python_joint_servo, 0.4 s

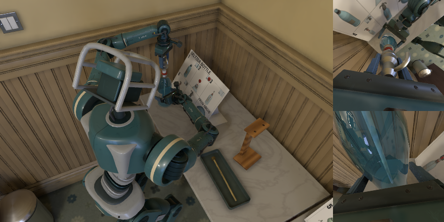R joints 64 -2 -86 58 -63 22 -56, 526 236 857, 17 90 -39, 98 -19 0, 110. L joints 110 38 -93 77 -76 103 -39, 526 233 1082, -1 0 -100, -98 -20 1, 44. Torso joints 355. Base. Camera -302 -517 1863, 52 46 -72, 66 -75 -1
right.servo_j([1.123, -0.030, -1.503, 1.007, -1.106, 0.387, -0.983])
right.gripper.move(0.110)
left.servo_j([1.923, 0.663, -1.618, 1.336, -1.331, 1.803, -0.678])
left.gripper.move(0.044)
torso.move(0.355)
base.move(0.000, 0.000, 0.000)

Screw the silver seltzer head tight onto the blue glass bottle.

right.servo_j([1.124, -0.029, -1.504, 1.008, -1.107, 0.387, -0.981])
right.gripper.move(0.059)
left.servo_j([1.856, 0.693, -1.635, 1.400, -1.368, 1.730, -0.656])
left.gripper.move(0.034)
